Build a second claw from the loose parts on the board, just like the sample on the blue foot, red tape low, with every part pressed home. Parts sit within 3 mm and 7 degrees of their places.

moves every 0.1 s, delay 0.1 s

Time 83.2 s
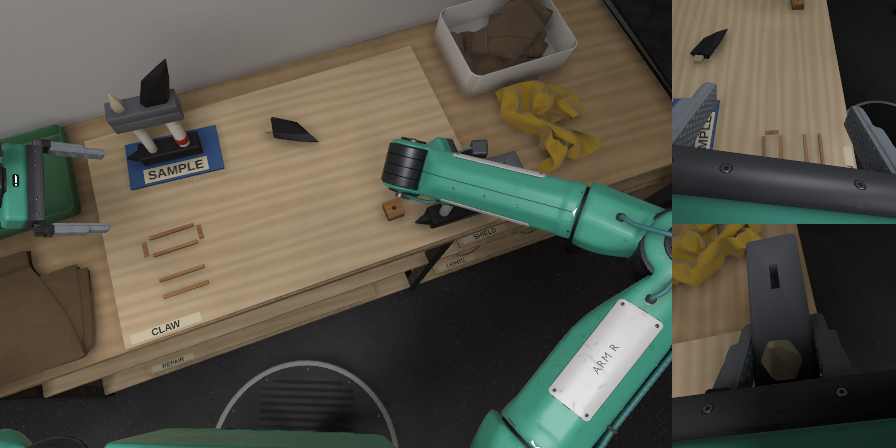C570 R569699347573565523531499405043e605632290 L412667323576561522519511402110e321670240

R500503499
R500503499
R501504499
R501504499
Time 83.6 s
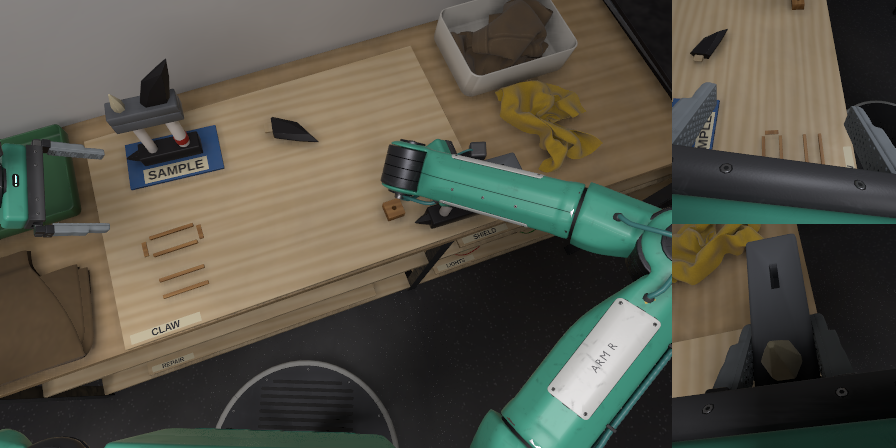C570 R569701347573565523531499405043e605633290 L412667323576561522519511402110e321670240

R501504499
R500504499
R500505499
R501505499
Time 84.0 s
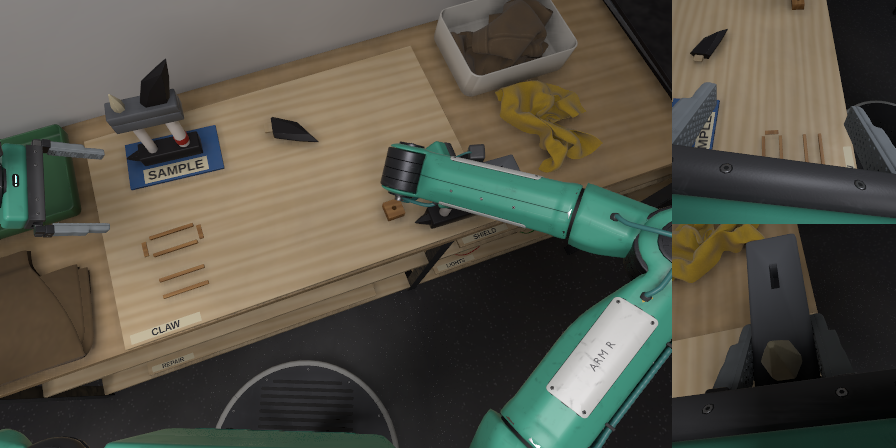C570 R569703347573565523531500405043e605634290 L412667323576561522519511402110e321670240

R501505499
R501504499
R500502499
R500501499500500500500
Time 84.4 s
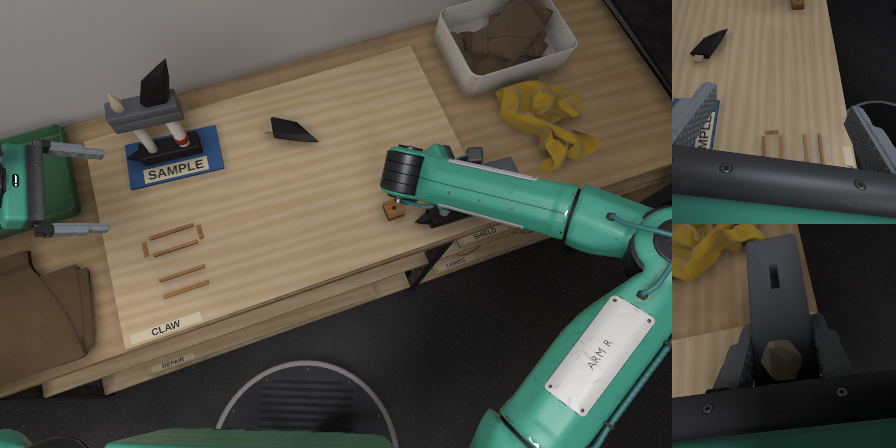C570 R569705347573564523531499405043e605635291 L412667323576561522519511402110e321670240

hold
hold
R501500499500500501524
R501499499
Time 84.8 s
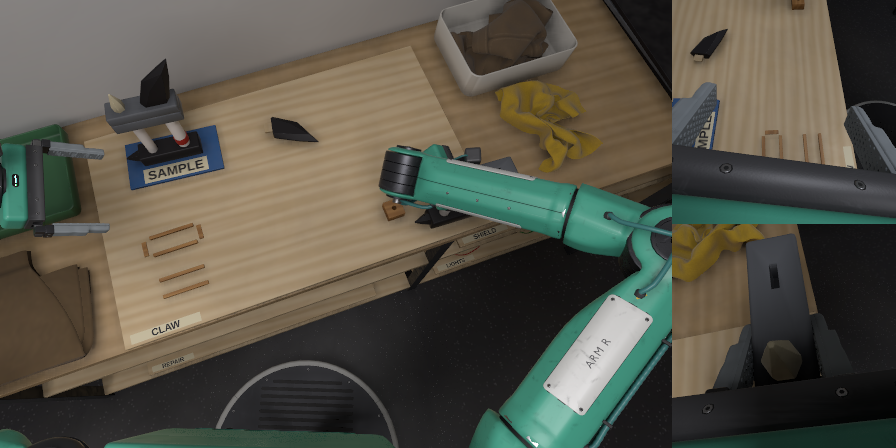C570 R569705347573564523531499405043e604635291 L412667323576561522519511402110e321670240

R501498499
hold
hold
hold
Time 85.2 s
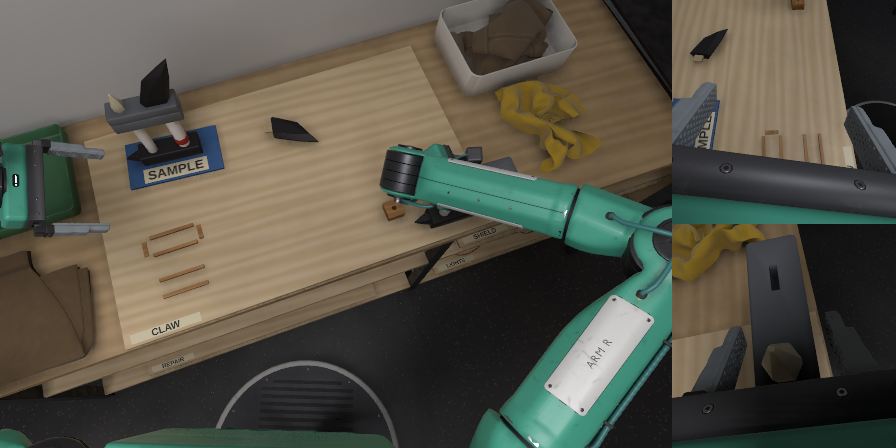C570 R569705347573564523531499405067e604635291 L412667323576561522519511402110e321670240

R493492496
R486486494
R480482493e486485506
R478481492500499500500e482475505
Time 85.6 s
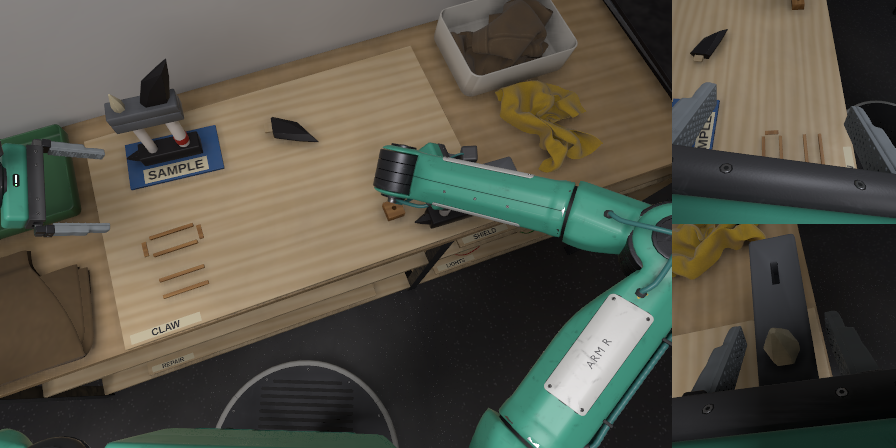C570 R566702346573565523531499405067e603634292 L412667323576561522519511402110e321670240

R473479491500495500500e480474505
R467479489499490500504e480475504
R461481488497482500500e481478503
R457483489497476500500e483483502
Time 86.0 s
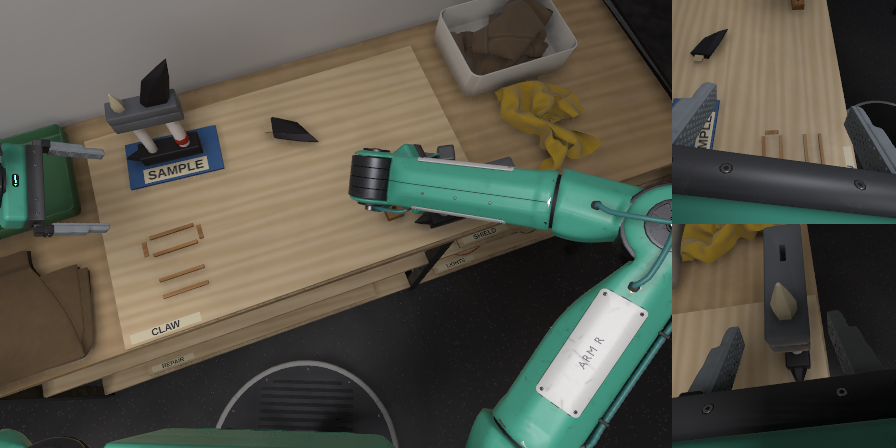C570 R555694342571565528538499407071e595623293 L412667323576561522519511402110e321670240

R457487492496473500500e486487502
R457489497496472500500e487489502
R458492504496472500500e488492503
R458494510496472500503e490496504
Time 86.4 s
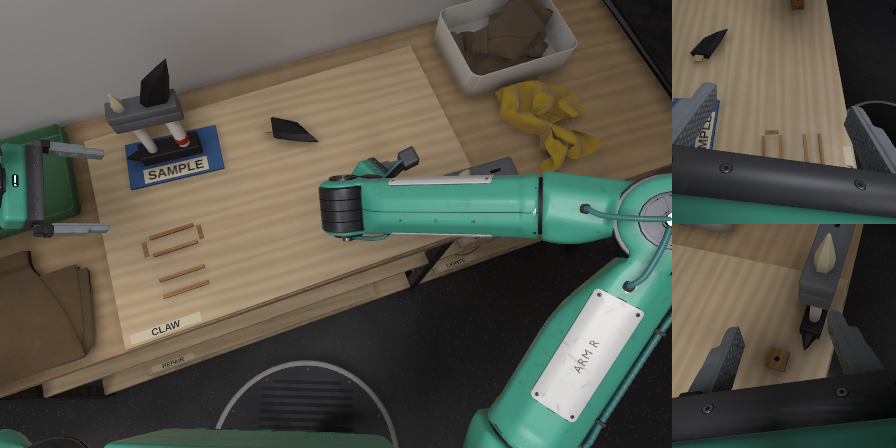C570 R536688339557566549569494428071e589617294 L412667323576561522519511402110e321670241

R459496517497472500500e492500505
R460498523497472500497e493503505
R460500528496472501500e496505505
R461501530496472501500e496508506
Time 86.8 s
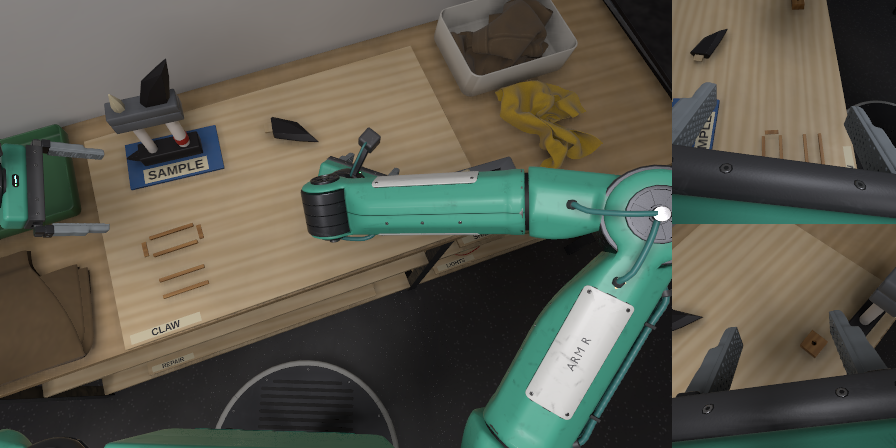C570 R516686347531570565594490466074e585616295 L412667323576561522519511402110e321670241

R464504531497472501500e498512507
R467509530497472501500e500516508
R470513530497471501500e502519508
R474517530497471500500e502521509
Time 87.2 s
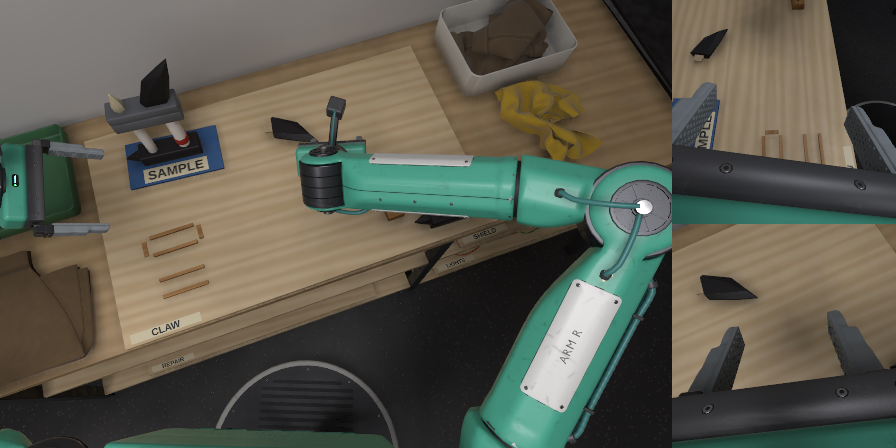C570 R500689360503574568599489507072e584619298 L412667323576561522519511402110e321670241

R478522530496471500500e502523509
R481526529496472501500e500525510
R484530529496472501500
R486532528497472501505
